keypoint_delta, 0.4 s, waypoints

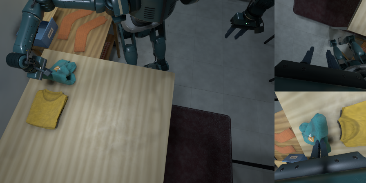R -468 748 370, 5 97 23, -19 24 -95, 4. L 522 597 528, 0 100 0, -99 0 12, 42. Base. Camera 884, 4 94 33, 100 -4 0

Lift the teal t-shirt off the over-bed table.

R494537468497504489499500497 L500500500 B500500500
